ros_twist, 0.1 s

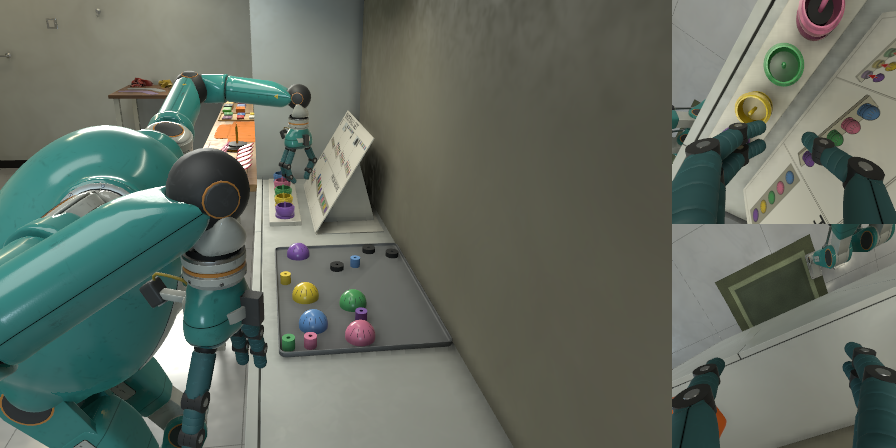R 250 -480 168, 0 0 -100, 36 93 0, 126, tips 0 -75 146, 12 74 147, -12 74 147. L 402 524 104, 0 0 -100, 85 53 0, 38, tips 0 28 146, 12 -27 146, -12 -27 147. Base. Camera 301 -908 543, 14 91 -38, 99 -14 2

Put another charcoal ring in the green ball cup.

right_twist: {linear: {x: 0.000, y: 0.000, z: 0.000}, angular: {x: 0.00, y: 0.00, z: 0.00}}
right_gripper: {position: 0.126}
right_thumb: {thumb_x: 0.000, thumb_y: 0.000, thumb_z: 0.000}
right_index: {index_x: 0.000, index_y: 0.000, index_z: 0.000}
right_middle: {middle_x: 0.000, middle_y: 0.000, middle_z: 0.000}
left_twist: {linear: {x: -0.009, y: -0.225, z: 0.015}, angular: {x: 0.00, y: 0.00, z: 0.00}}
left_gripper: {position: 0.038}
left_thumb: {thumb_x: 0.000, thumb_y: 0.000, thumb_z: 0.000}
left_index: {index_x: 0.000, index_y: 0.000, index_z: 0.000}
left_middle: {middle_x: 0.000, middle_y: 0.000, middle_z: 0.000}
cmd_vel: {linear: {x: 0.000, y: 0.000}, angular: {z: 0.00}}
